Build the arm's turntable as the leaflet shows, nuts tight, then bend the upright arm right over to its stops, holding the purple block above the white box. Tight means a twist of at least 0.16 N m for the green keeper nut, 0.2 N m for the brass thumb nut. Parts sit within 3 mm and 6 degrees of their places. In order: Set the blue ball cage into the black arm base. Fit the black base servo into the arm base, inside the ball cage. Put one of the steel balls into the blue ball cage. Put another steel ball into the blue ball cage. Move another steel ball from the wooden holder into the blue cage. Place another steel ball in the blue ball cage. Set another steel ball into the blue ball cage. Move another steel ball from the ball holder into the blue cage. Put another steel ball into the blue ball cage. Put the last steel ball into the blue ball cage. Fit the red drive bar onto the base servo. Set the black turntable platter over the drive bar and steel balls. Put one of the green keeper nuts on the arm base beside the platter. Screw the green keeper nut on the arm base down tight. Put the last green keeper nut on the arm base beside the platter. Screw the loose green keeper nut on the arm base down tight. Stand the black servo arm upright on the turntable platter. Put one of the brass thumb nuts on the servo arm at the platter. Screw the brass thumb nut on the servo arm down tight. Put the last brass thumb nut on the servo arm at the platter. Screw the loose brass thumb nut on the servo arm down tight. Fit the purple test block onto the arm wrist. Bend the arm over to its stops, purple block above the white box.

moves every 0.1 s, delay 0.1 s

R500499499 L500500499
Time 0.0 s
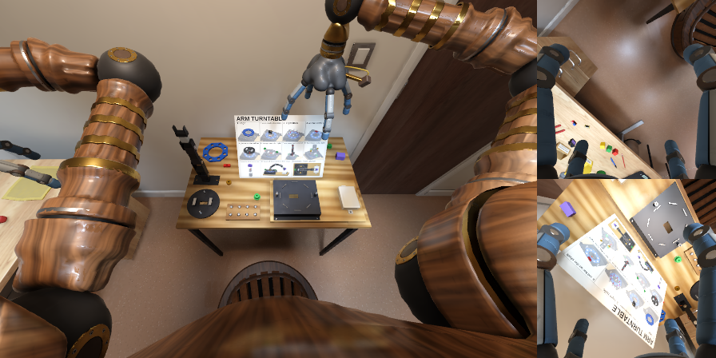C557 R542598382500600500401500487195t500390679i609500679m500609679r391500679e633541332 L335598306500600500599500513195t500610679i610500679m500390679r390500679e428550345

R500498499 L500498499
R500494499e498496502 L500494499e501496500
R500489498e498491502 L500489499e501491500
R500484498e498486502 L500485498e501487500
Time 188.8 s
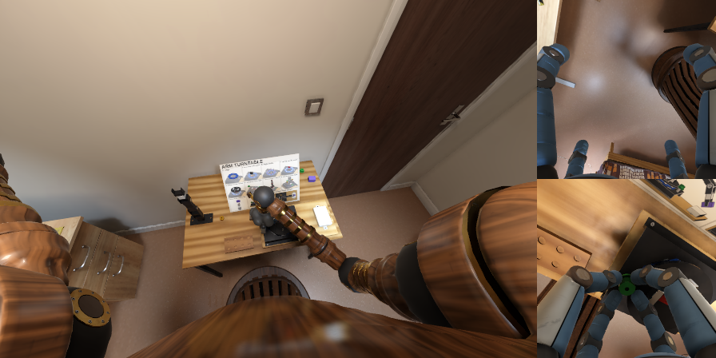C557 R497722328500600500600500493028t500476679i523499680m501524679r476500679e576674265 L336642201500600500519500598195t500610679i610500679m500390679r390500679e351567302

hold
Ri501501500
Rm499500500
R501500499501496500500
R501500499501490500500
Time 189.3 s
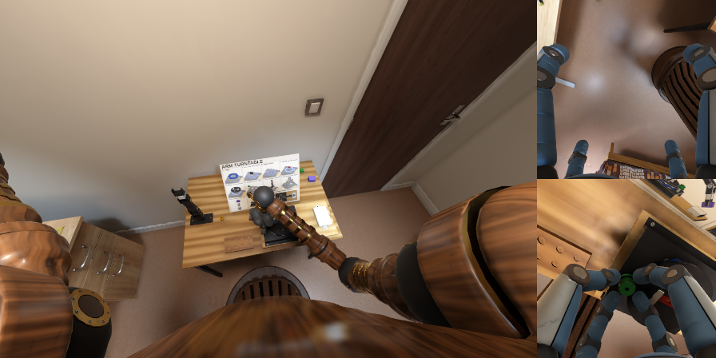C557 R497722328500600500600500493032t500474679i526500679m500526679r474500679e577674265 L336642201500600500519500598195t500610679i610500679m500390679r390500679e351567302

R502500499500480500500
R502500499500470500500e503498507
R501499499500460500500
R501499499500452500500
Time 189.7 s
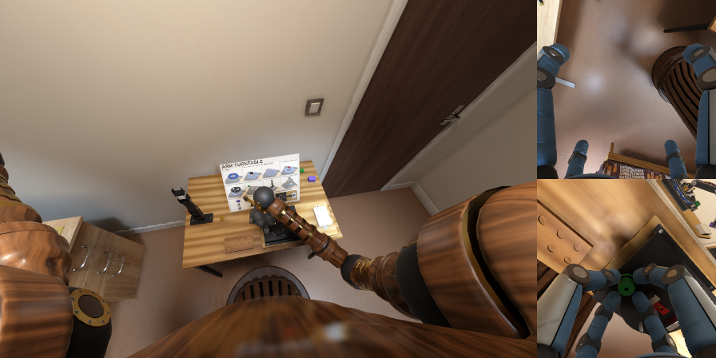C557 R497722328500600500598500522032t500474679i526500679m500526679r474500679e579673267 L336642201500600500519500598195t500610679i610500679m500390679r390500679e351567302

R501500499500448500500
R501500500500448500500
R501499500500448500500
R502499499499448500500
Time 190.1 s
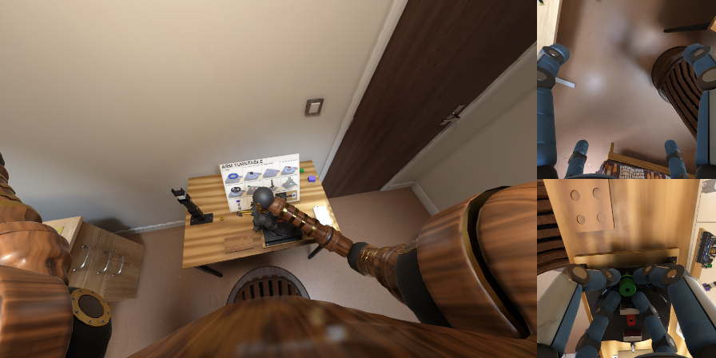C557 R497722328501600501547499588032t500474679i526500679m500526679r474500679e589667283 L336642201500600500519500598195t500610679i610500679m500390679r390500679e351567302

R501499499499448501500
R501500500499448501500
R501500499499448500500
R501499499499448500500
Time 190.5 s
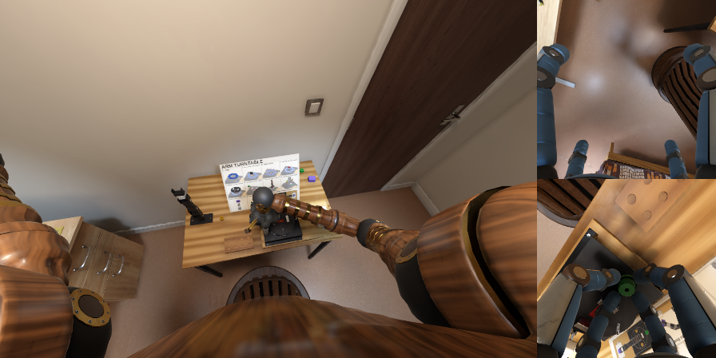C557 R497722328501600501478499598032t500474679i526500679m500526679r474500679e596659298 L336642201500600500519500598195t500610679i610500679m500390679r390500679e351567302

R502499499499448501500
R502499499499448501500
R502499499499448501500
R501500499499448500500
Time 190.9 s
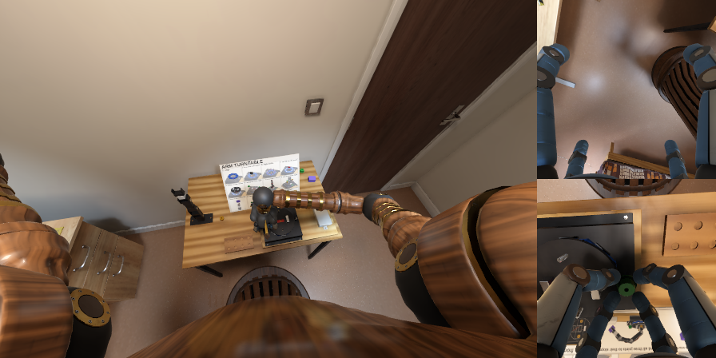C557 R497722328501600501410500544032t500474679i526500679m500526679r474500679e600641321 L336642201500600500519500598195t500610679i610500679m500390679r390500679e351567302

R501500499499448500500
R501499500499448500500
R502499500499448500500e489459536
R502499499499448501500
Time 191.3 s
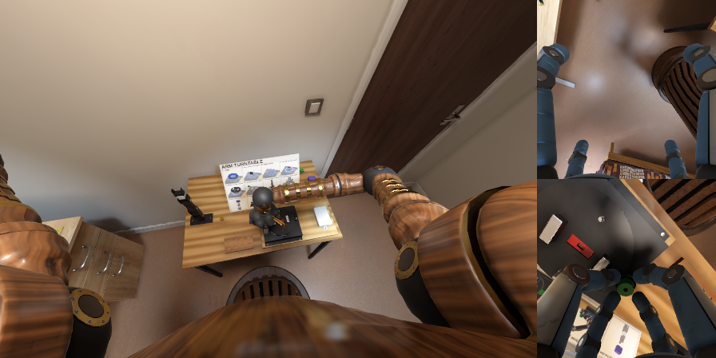C557 R497722328501600501406501466032t500474679i526500679m500526679r474500679e596624338 L336642200500600500519500598195t500610679i610500679m500390679r390500679e351567302

R501499499499448501500
R501499499500447500500
R501499499500447500500
R501499499499448500500
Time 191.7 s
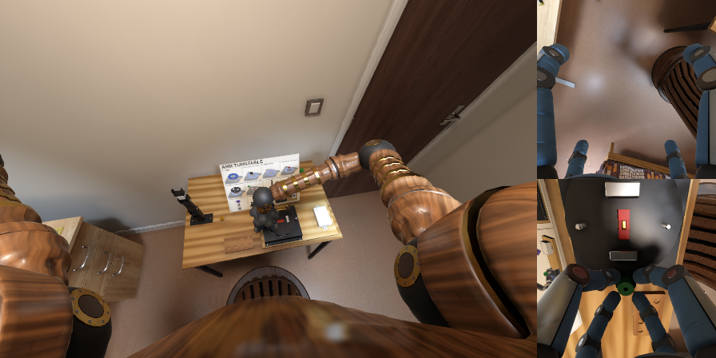C557 R497722328501600501451501413032t500474679i526500679m500526679r474499679e590612347 L336642200500600500519500598195t500610679i610500679m500390679r390500679e351567302

R502499500499448500500
R502499500499450500500e472462519
R501499499500457500500
R501499499500466500500
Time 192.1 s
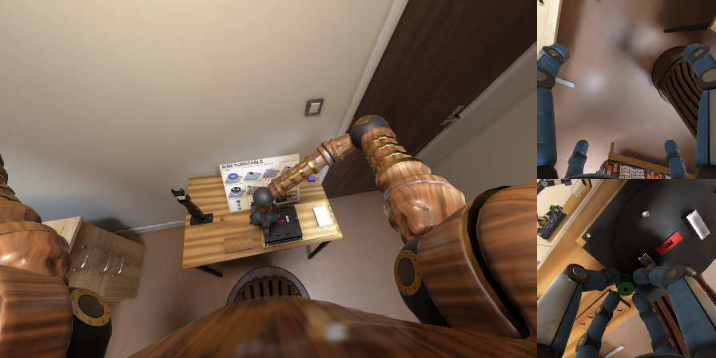C557 R497722328501600501535500406032t500474679i526500679m500526679r474500679e577592358 L336642200500600500519500598195t500610679i610500679m500390679r390500679e351567302

R502499499499481500500
R501499499499494500500
hold
hold
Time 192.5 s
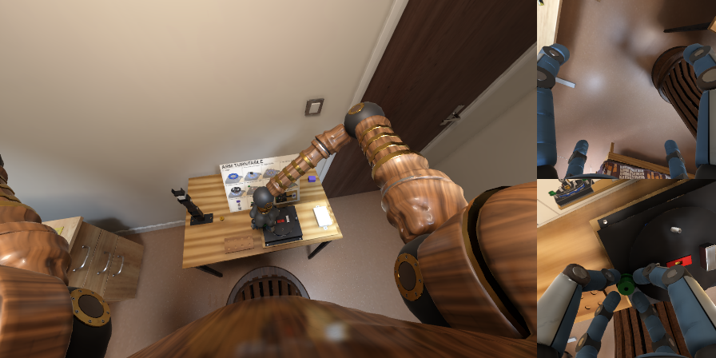C557 R497722328501600500557500418032t500474679i526500679m500526679r474500679e574589359 L336642200500600500519500598195t500610679i610500679m500390679r390500679e351567302

R501500500500502501500t500503500i496500500m500497500r503500500
R501500500500504501500t500506500i494500500m500495500r506500500
R501499499501508500500i494500500m500495500
R501499499501513500500t500503498i496500498m500496498r504500498
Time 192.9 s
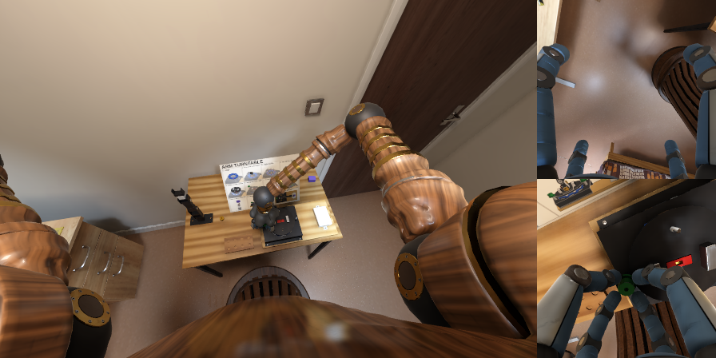C557 R497722328500600500554500416027t500477679i523500679m500524679r476500679e575590359 L336642200500600500519500598195t500610679i610500679m500390679r390500679e351567301

R501500499500521500500t500505497i492500496m500492496r508500496
R501500499500530501500t500508495i488500493m500488493r511500493
R502499499500540501500t500510495i485501492m500486493r513500493
R501499499500548500500t500510495i484501491m499485492r514500492
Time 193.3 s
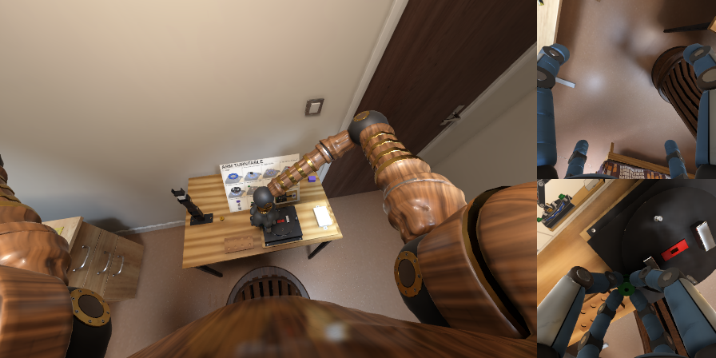C557 R497722328500600500526500403020t500480678i520500678m500520678r481500678e581596356 L336642200500600500519500598195t500610679i610500679m500390679r390500679e351567301

R501499499500551500500r515499492
R501499499500552500500t500510495
R501499499500552500500e518535476
R501499498501552500500
